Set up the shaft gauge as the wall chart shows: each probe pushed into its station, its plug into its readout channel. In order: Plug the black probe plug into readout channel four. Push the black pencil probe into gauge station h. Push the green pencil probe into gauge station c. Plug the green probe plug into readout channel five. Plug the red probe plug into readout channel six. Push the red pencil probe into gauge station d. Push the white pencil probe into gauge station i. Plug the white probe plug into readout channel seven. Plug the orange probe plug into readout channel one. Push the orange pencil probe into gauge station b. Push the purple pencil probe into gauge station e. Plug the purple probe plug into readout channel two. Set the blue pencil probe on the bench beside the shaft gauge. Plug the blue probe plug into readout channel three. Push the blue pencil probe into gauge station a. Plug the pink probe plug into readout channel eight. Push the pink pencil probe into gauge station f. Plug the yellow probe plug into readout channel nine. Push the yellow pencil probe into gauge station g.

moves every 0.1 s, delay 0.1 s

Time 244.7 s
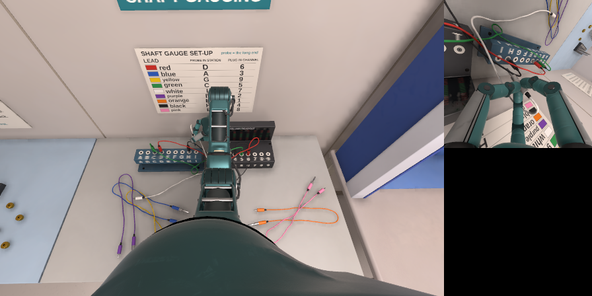C556 R473663372436576511425435511003t500497647i511507651m488507651e497624303

hold
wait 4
R500507500499499500500
R499515500
R499519501
R500518501499500500500
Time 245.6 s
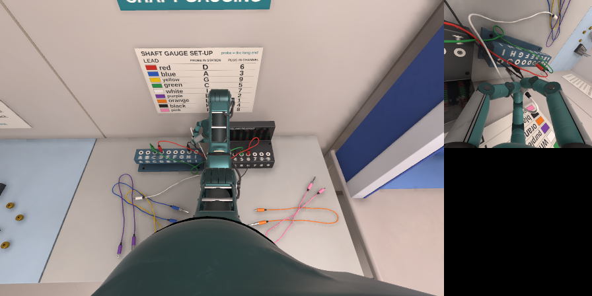C556 R473668372436576510425435511003t500497647i511507651m488507651e497624303

R500513500
R500506500
hold
R500501500
hold
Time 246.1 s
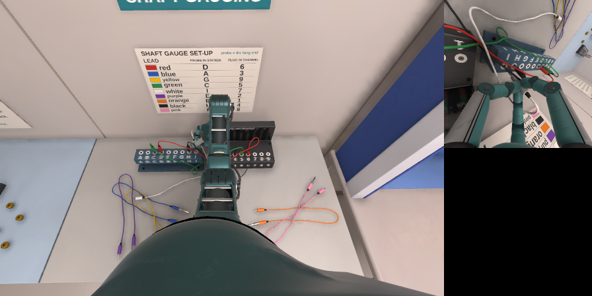C556 R473672372436576509425435512003t500497647i511507651m488507651e497624303

hold
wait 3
R500501499501500501500
R501502499502501501500
R501504500
R500505500
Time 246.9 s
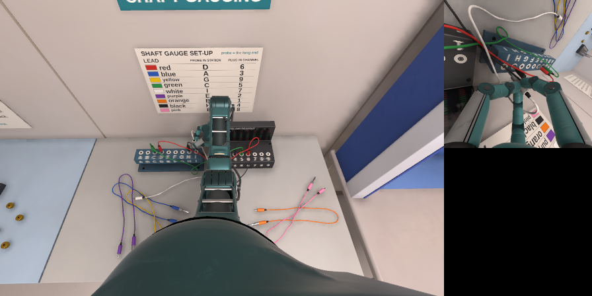C557 R473673372436576511425435511003t500497647i511507651m488507651e497625302

R500504500
R500505500
R500505500
R500505500
R500506500
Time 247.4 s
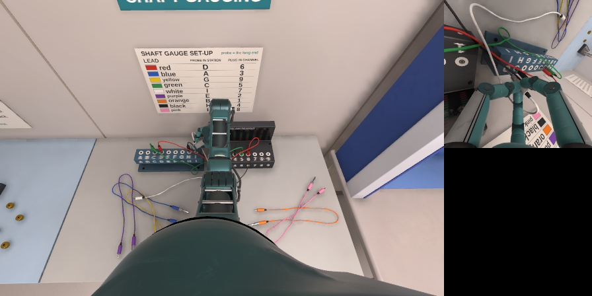C557 R473676372435576511425435511003t500497647i511507651m488507651e497625302

R500507500
hold
hold
hold
R500500500t500501500i486492492m514492492
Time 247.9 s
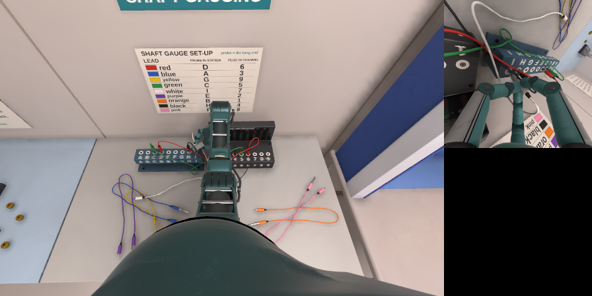C556 R473678372435576511425434511003t500497647i511507651m488507651e497625302

R500499500500500499500t500493503i494497497m506497497
R499498500499500495500t500485505i503502501m497502501
R498496500498500491500t500484505i506504501m494503501
R497495501498500488500t500489503i507504501m494504501
R496496501498500488500i506503501
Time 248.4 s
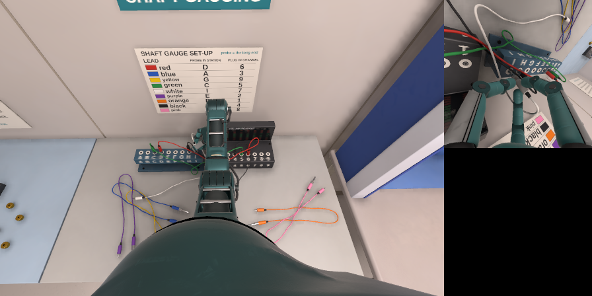C556 R473677372443581510420442512019t500482652i515509652m484509652e494624303

R495496501498500488500i504503501m498501500
R495496501498500488500i501500500
R494496501498500488500i499499500
R494496500498500489500
R496498500
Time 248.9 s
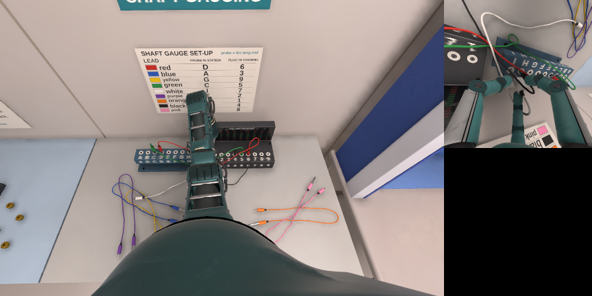C556 R471675372463592507409462514026t500479653i519511652m482511652e486620306

R499499500499500498500
hold
R500500500
hold
hold
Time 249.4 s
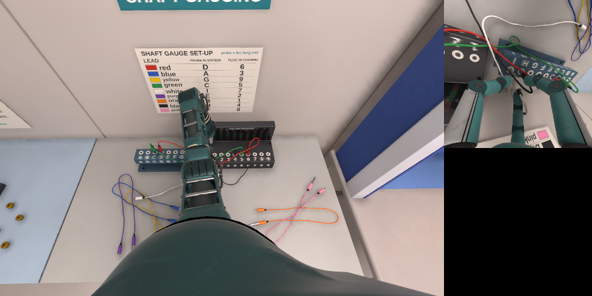C556 R471675372466594505407466515025t500479653i518510652m482511652e485619307

hold
Rt500505500i496498500m503498501
hold
Rt500505500i496497500m504498500
Rt500505500i496497500m505497500
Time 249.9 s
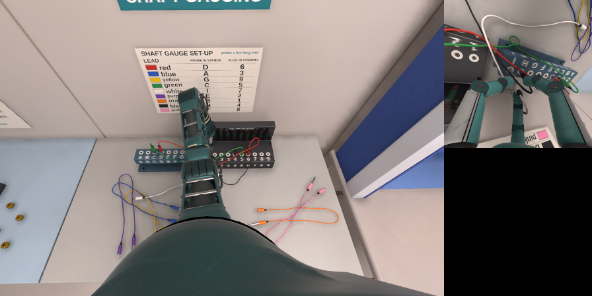C556 R471675372466594505407465515018t500483653i515509653m484509653e485619307

Rt500505500i496497500m505497500
Rt500501500i495497500m502499500
Ri495497499m500500499
Ri494496499
Ri494496499
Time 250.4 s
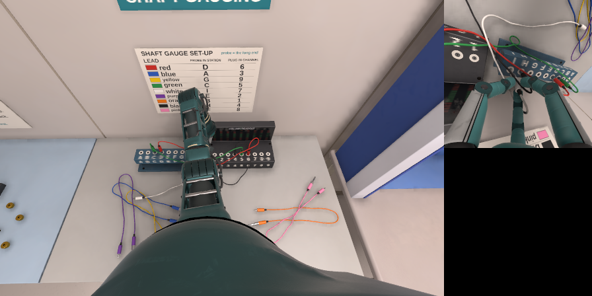C556 R471674372466594505407465515013t500485653i511506653m485509653e485619307

Ri494496499
Rt500507497i492495495m509495496
Rt500515493i482490488m519489489
Rt500516491i481489486m522488487
Ri483490488
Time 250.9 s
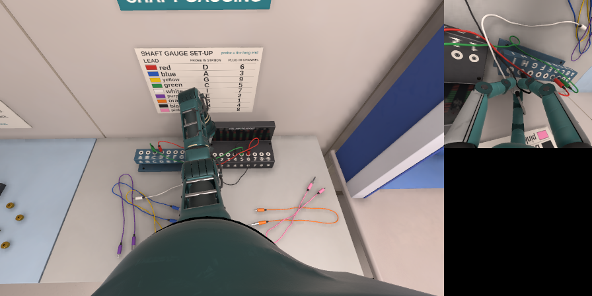C556 R471675372466594505407466515007t500489652i506503651m484509653e485619307

Rt500516491i480489486m525485484
Rt500519489i477487482m529483480
Rt500520488i476486481m530483479
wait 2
R500499498
R500500495
R500503496
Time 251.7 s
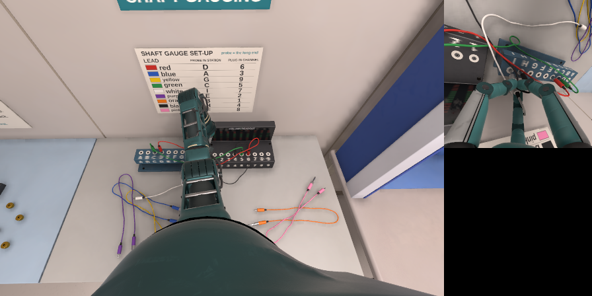C557 R471675372466594506407466515005t500490651i505503650m485509653e485620306

R501507498
R501510498t500520487i475486479m532482477
R501513498t500523485i472484475m535480473
R500515499t500525483i469482471m538478469
R500513500t500526481i468482469m539478467
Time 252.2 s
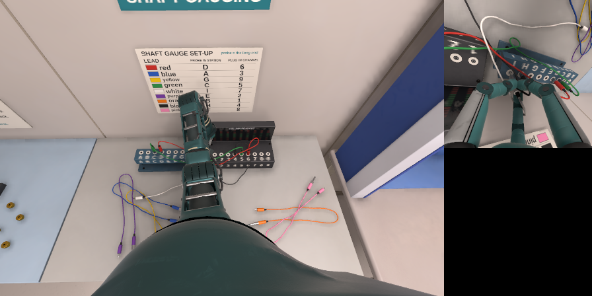C556 R471677372466594506407465514004t500491651i504503650m485509653e485621306

R500516499
R500519499t500526482
R500521500i469482470
R500518501
R500514500
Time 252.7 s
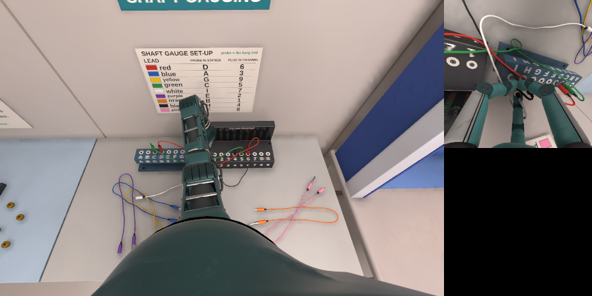C556 R471681372466594506407465514004t500491650i504502650m485509653e485621306

hold
hold
R500510501
R500507500
R500504500
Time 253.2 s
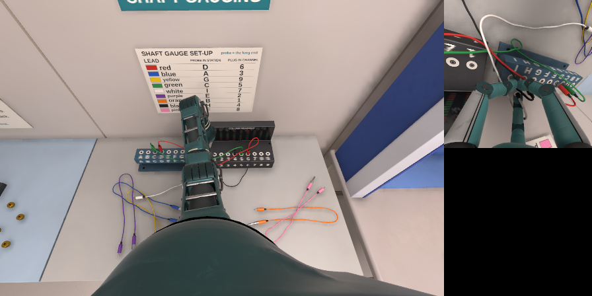C556 R470681372466594507407465514004t500491650i504502649m485509653e485621306

R500502500
R500500500
R500499501
Rt500524484i471483474m536479471
R501498501t500519489i477487482m530483479
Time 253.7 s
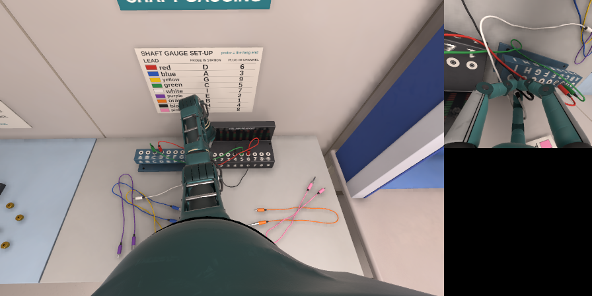C556 R471680371466594505407466515004t500491650i504502650m485509653e485621305

Rt500521487i475485478m533481475
Rt500520487i475486479m532481476
Rt500521487i474485478m533481475
Rt500524484i472484474m536479471
R500499500i471483473m537479470
Rt500516489i480488483m529483479
Rt500499498i499500497m511494493
Rt500487502i514508502m497502499
Rt500486502i517510503m495503499
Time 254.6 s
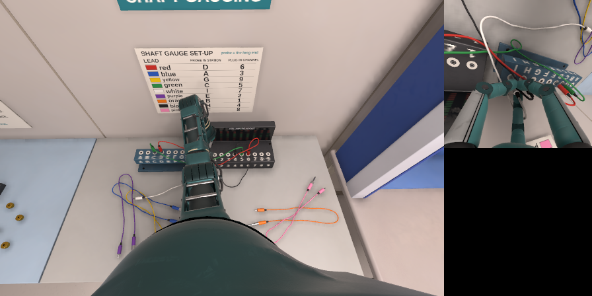C557 R471680371466594505407466515007t500489650i505503649m485509653e485621305

Rt500487503i517510504m494504500
R500500499t500495501i508504502
R500499499t500500501i501501500m499501500
R500497499t500502500
R502490499
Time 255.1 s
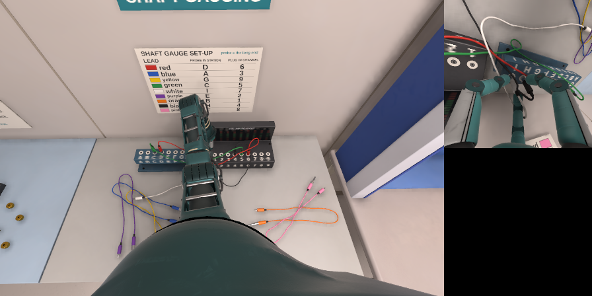C556 R471679371466594506407465515032t500476653i521512652m479512652e485621305

R504484499
R505480499
R504480499
R503485499
R502491500
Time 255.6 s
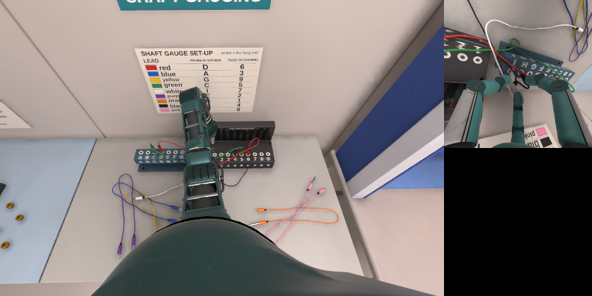C556 R473670370466594506407465515030t500477653i521512652m480512652e486621305

R501496500
hold
hold
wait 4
R499492506502501501500
R498485512503503502500
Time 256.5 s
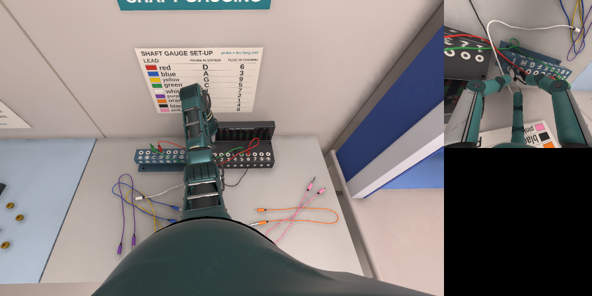C556 R473668370466594506407465515030t500477653i521512652m480512652e487620306

R497485516502507504500
R495490517500512506500
R495493517498516506500
R495494515497517506500
R495495513496517507500
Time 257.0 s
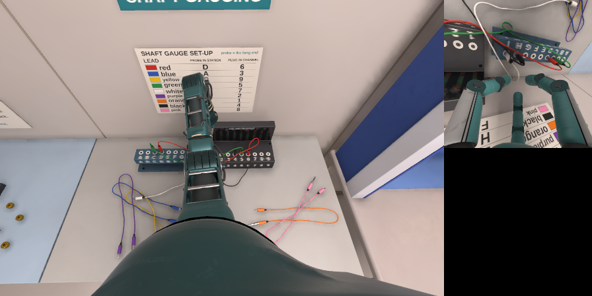C556 R471662378460591513414458530030t500477653i521512652m480512652e487614312

R495496510495517507500
R495495508495517506500
R495495507495517506500
R493496506494517506500
R491497504494517506500
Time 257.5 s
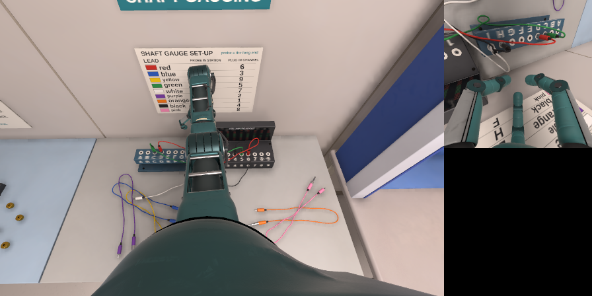C556 R467660384455587520436453561030t500477653i521512652m480512652e489602319

R490497502493516505500
R488498500493516505500
R485498499493516506500
R483499497492516506500
R480498496491515506500
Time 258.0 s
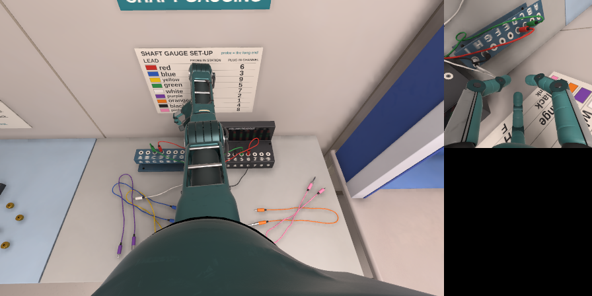C556 R461658385453585523464458583030t500477653i521512652m480512652e488598321

R477499494491515506500
R476500493490515506500
R475501491490515507500
R475499491490515507500
R475500489489514506500
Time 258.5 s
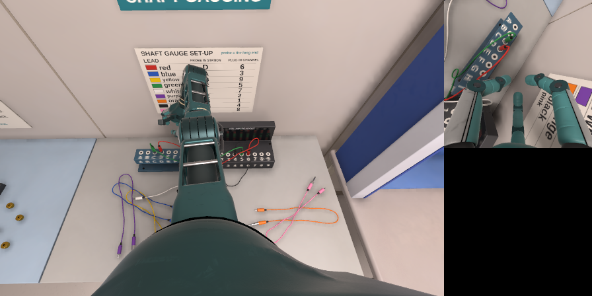C557 R448658381450584522494472596030t500477653i521512652m480512652e485598320

R476498490489513506500
R478499489488513506500
R480498488488514506500
R482498488488514506500
R484497488487513505500
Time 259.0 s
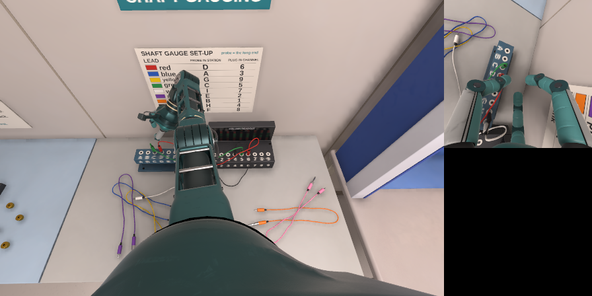C557 R435657375446583517522494597030t500477653i521512652m480512652e482603317

R486496488487512505500
R489497486487512505500
R491498485486512505500
R492498484486511505500
R493499482486511505500
